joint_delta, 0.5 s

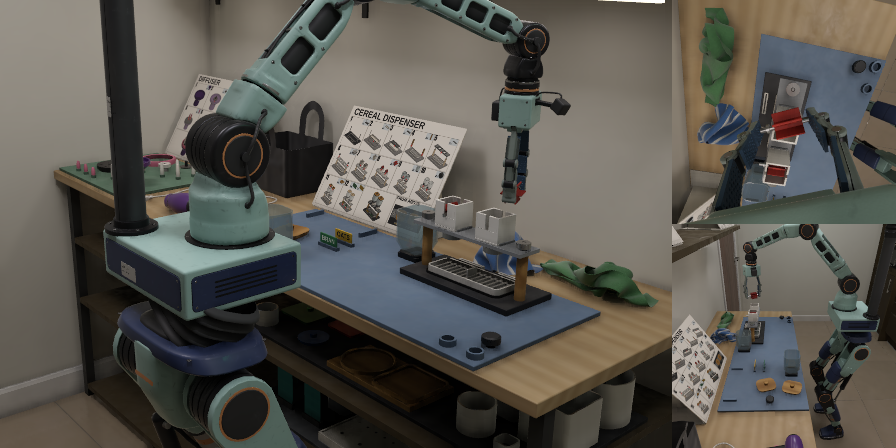R joints 6 37 -15 78 10 66 42, 582 -153 242, 0 0 -100, -90 -43 0, 71. Torso joints 390. Base. Camera -707 -1142 669, 62 73 -30, 76 -64 1

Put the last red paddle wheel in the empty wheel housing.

R447492457525526491706488 B500500500
